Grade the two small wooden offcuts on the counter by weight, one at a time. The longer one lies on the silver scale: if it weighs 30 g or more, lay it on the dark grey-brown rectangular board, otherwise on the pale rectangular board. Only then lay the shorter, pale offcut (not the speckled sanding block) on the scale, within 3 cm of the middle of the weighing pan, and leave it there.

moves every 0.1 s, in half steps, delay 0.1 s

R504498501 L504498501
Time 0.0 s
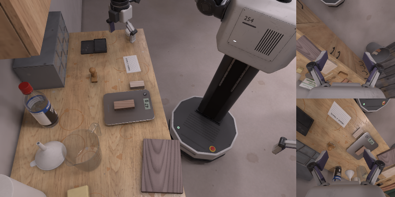C555 R478622413500600500582500442096e509539480 L604623287500600500582500442096e643527343

R505506493500504500500
R506520479500512500500
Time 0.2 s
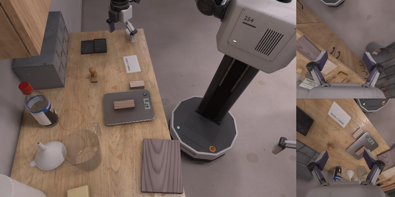C555 R478623413500600500582500442096e509539480 L604623287500600500582500442096e643527343

R507536461500522500500 L502500500
R508550445500528500500
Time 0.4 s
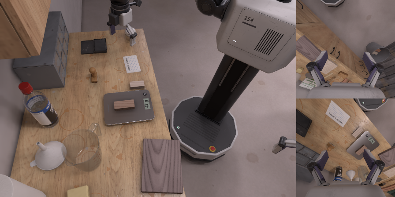C555 R478625410500600500578500438096e509538476 L604622288500600500582500442096e643527343

R509560437500534502500
R510564431498536502500
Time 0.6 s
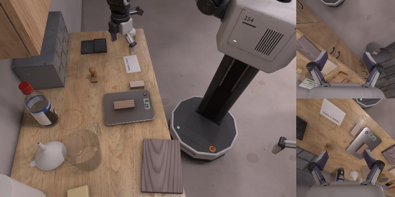C555 R479631404500600501571500430096e509536467 L604623287500600500582500442096e643528343

R510566431498538502500
R510566431498538502500
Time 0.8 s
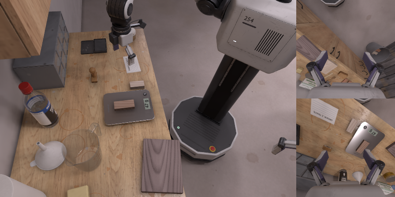C555 R479638396500600501561501421096e509536455 L604623287500600500582500442096e643528343

R510566431498538502500
R510566431496538499500
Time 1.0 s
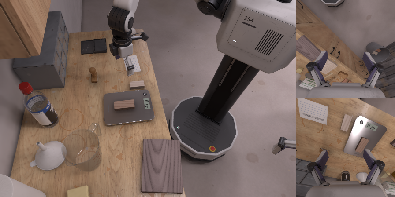C555 R480645389500600502550502413096e510537443 L604623287500600500582500442096e643527343

R510564433496536499500
R508562434496536501500
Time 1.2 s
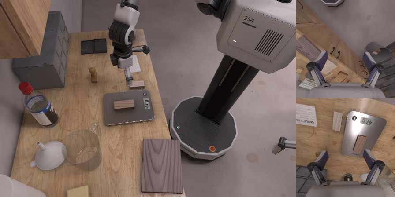C555 R481652382500600501538501407096e510540431 L604623287500600500582500442096e643527343

R508552443498530502500
R508542455498524502500
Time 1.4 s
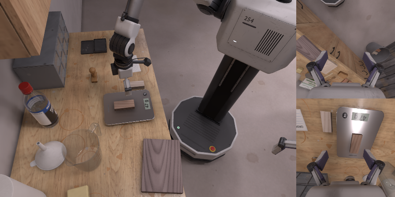C555 R482659375500600501526501403096e511545421 L604623287500600500582500442096e643527343

R505526472496516499500
R502510488496508499500 L504498503
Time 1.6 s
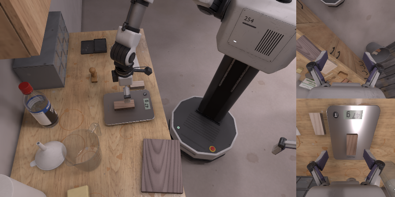C555 R482663371500600501519501402096e513548415 L604623287500600500582500442096e643527343

hold
hold
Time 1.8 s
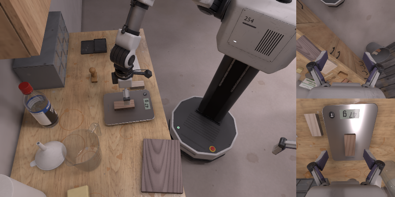C555 R482664370500600500517500401096e513550413 L604623287500600500582500442096e643527343

hold
hold
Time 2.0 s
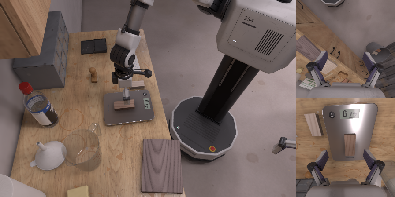C555 R482663370500600500517500401096e513549413 L604623287500600500582500442096e644527343

hold
R504498503
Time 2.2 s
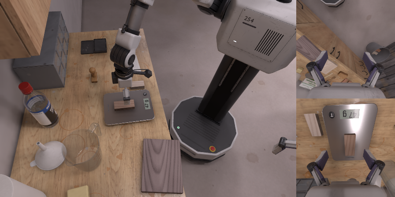C555 R482663370500600500517500401096e512549413 L604623287500600500582500442096e643527343

hold
R504496503
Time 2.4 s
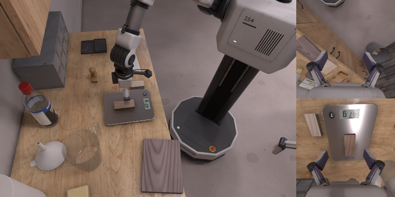C555 R482664370500600500517500401096e513549413 L604623287500600500582500442096e643527343

hold
hold
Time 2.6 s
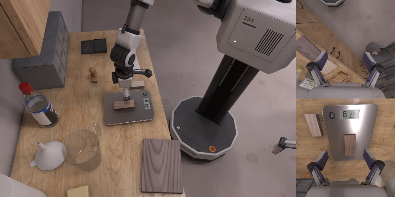C555 R482663370500600500517500401096e513549413 L604623287500600500582500442096e643527343

R497514491
R495532483
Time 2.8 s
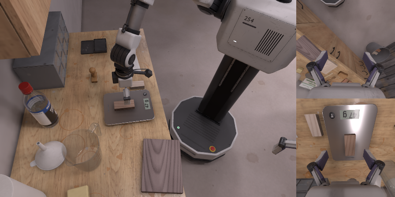C555 R482663370500600500517500401096e513549413 L604623287500600500582500442096e643527343

R494550479
R493554482
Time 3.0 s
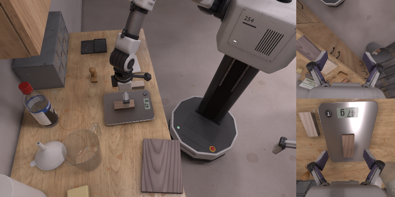C555 R482668368500600500517500401096e512552411 L604623287500600500582500442096e643527343

R495548491
R500534498
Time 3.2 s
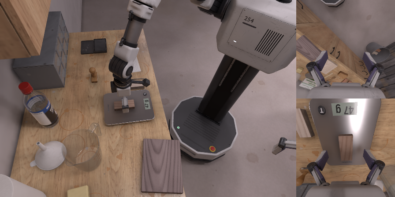C555 R481674366501600501517500401096e511557407 L604623287500600500582500442096e643527343

R504516503
hold
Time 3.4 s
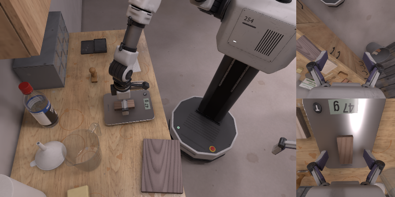C555 R480677366500600500517500401096e510560405 L604623287500600500582500442096e643527343

hold
R502498500500502500460
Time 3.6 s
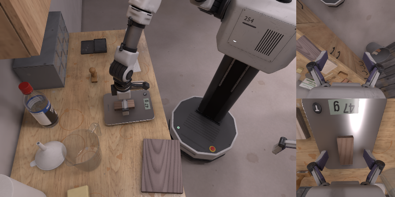C555 R481677366500600500517500401096e510560405 L604623287500600500582500442096e644527343

R502498500500502500460
R502498500500500500460
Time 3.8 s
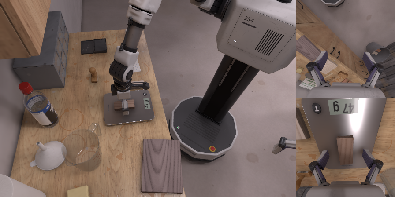C555 R481677366500600500516500401084e510560405 L604623287500600500582500442096e643527343

R502498502500498502460
R502498502500500502475
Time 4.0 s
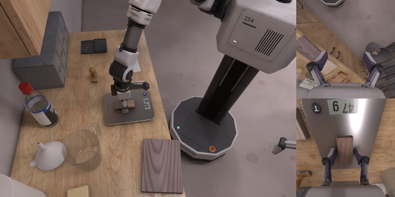C555 R481677366500600500516500401048e510560405 L604623287500600500582500442096e643527343

R502498502500500500500
R502494500
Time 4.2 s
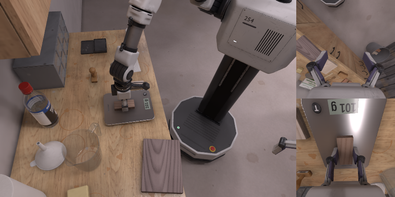C555 R481677366500600500516500401039e510560405 L604623287500600500582500442096e643527343

R502476500
R502454500
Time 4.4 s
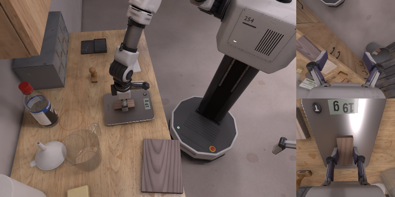C555 R481677366500600500517500401039e510560405 L604623287500600500582500442096e643527343

R502438502
R504438503
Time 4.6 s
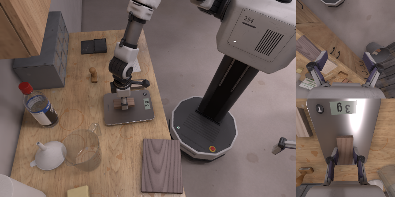C555 R480671366500600500517500401039e511557407 L604623287500600500582500442096e643527343

R504458503
hold
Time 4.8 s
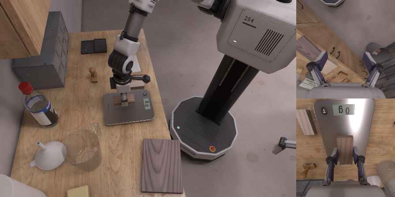C555 R481665366500600500517500401039e513553409 L604623287500600500582500442096e644527343

hold
R500500500
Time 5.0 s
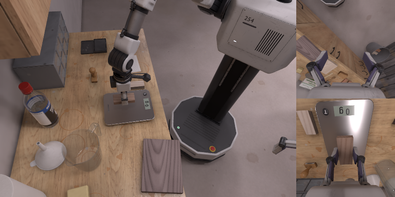C555 R481665366500600500517500401039e513552410 L604623287500600500582500442096e643527343

R502498498
R515498484
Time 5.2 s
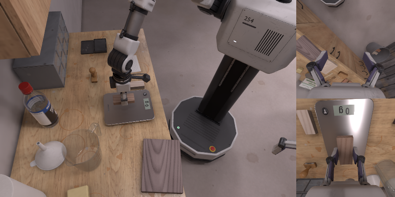C555 R480665366500600500517500401039e513552409 L604623287500600500582500442096e643527343

R526498466
R538498446
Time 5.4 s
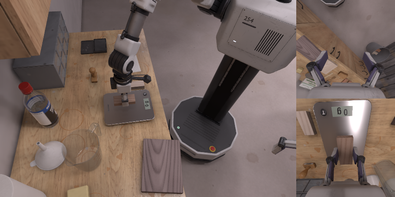C555 R482665364500600500517500401039e514552408 L604623287500600500582500442096e643527343

R547500429
R555500418
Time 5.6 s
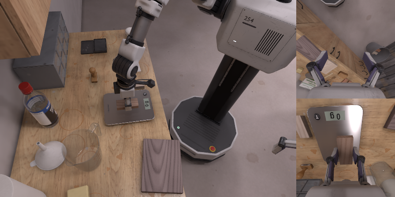C555 R486665357500600501517501401039e518553403 L604623287500600500582500442096e643527343

R558500415
R560500413
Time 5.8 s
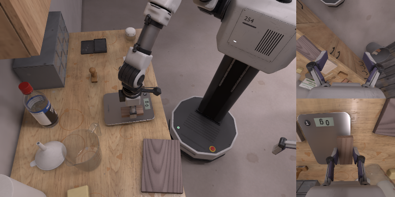C555 R492665349500600501517501401039e524555396 L604623287500600500582500442096e643527343

R560500411
R560500411
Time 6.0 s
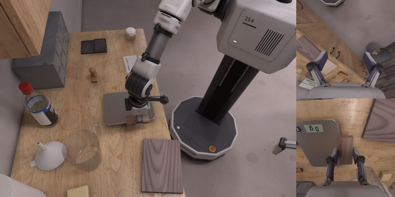C555 R498665339499600501517501401039e530558390 L604623287500600500582500442096e643527343

R558500411
R558500411
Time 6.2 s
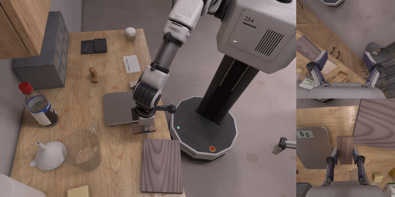C555 R504665330500600501517501401039e536561385 L604623287500600500582500442096e643527343

R560502411
R558502413
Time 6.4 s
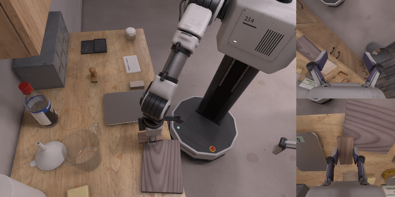C555 R510666321500600501517501401039e541566380 L604623287500600500582500442096e643527343

R556506414
R547522429
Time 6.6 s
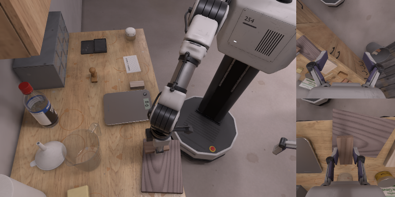C555 R516666311500600501517501401039e544572376 L604623287500600500582500442096e643527343

R535540449
R517546473
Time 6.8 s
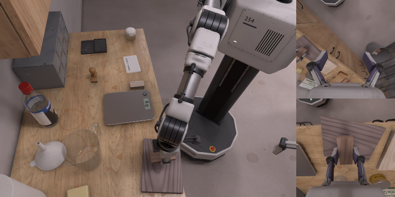C555 R521669304500600501517501401039e547580372 L604623287500600500582500442096e643527343

R506542491
R502526502
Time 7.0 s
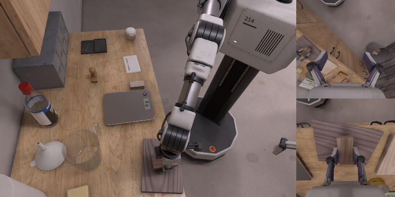C555 R522675301500600501517501401039e547590370 L604623287500600500582500442096e644527343

R501510506498500500540
R499500504500500500540
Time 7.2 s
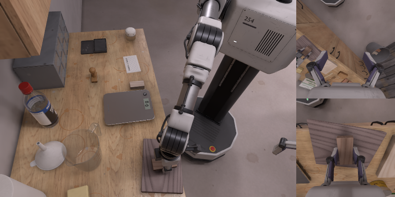C555 R522676301500600500517500401039e547590370 L604623287500600500582500442096e644527343

R499500504500500500540
R499498504500500500539
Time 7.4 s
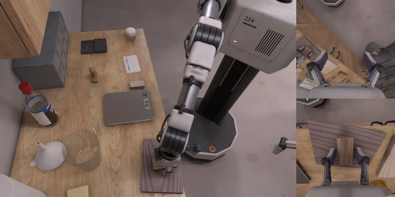C555 R522676301500600500517500401069e547591370 L604623287500600500582500442096e644527343

hold
hold
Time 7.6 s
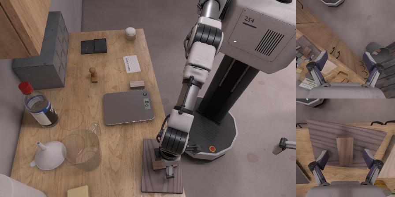C555 R522676301500600500517500401096e547591370 L604623287500600500582500442096e644527343

hold
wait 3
R501498508
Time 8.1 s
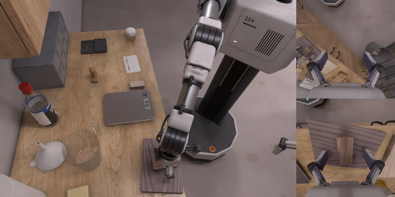C555 R522676301500600500517500401096e547591370 L604623287500600500582500442096e644527343

hold
R501498506
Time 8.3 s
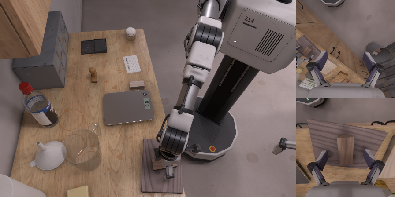C555 R522676302500600500517500401096e547590370 L604623287500600500582500442096e644527343

hold
hold
R499474504
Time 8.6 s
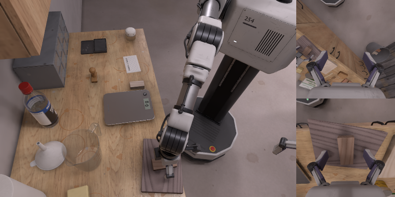C555 R522676302500600500517500401096e547590370 L604623287500600500582500442096e644527343

R498450510500498500500
R495434530500490500500
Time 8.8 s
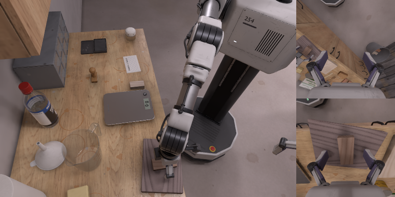C555 R522675302500600500517500401096e547589371 L604623287500600500582500442096e644527343

R489436553500478500500
R481458572500468500500
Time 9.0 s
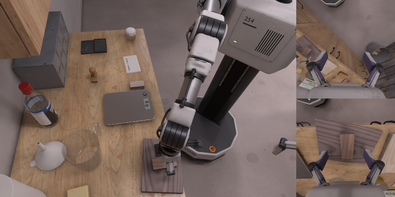C555 R522669304500600500519500402096e548582372 L604623287500600500582500442096e644527343

R479484584500464500500
R476500589500462500500
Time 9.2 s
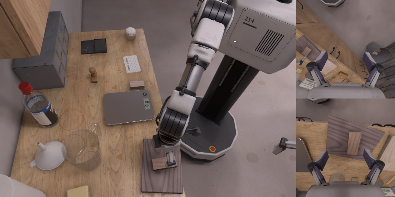C555 R520664310500600500530500405096e548571375 L604623287500600500582500442096e644527343

R474504589502460500500
R476504589502460500500
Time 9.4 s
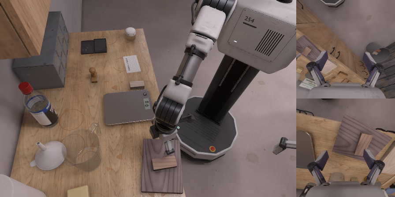C555 R517664319500600499542499409096e548564378 L604623287500600500582500442096e644527343

R476504587502460500500
R476504587502460500500
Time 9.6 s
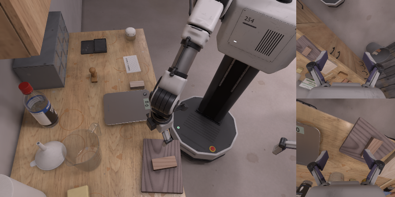C555 R515664328500600499555499417096e546559381 L604623287500600500582500442096e643527343

R476504587502460500500
R476504587502462500500
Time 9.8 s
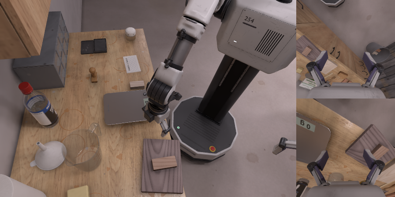C555 R512665337500600499567500425096e543555385 L604623287500600500582500442096e644527343

R476504589502460500500
R476506589502460500500
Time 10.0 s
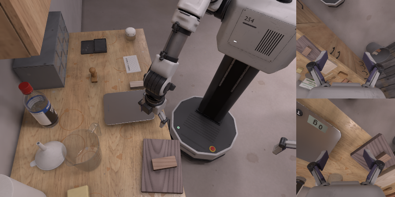C555 R510665345500600499576500435096e540551389 L604623287500600500582500442096e644527343

R476506589502460500500
R476504587502462500500
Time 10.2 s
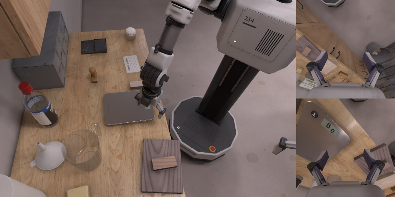C555 R507666354500600499585499447096e535548394 L604623287500600500582500442096e644527343

R476504587502460500500
R476506587502460502500
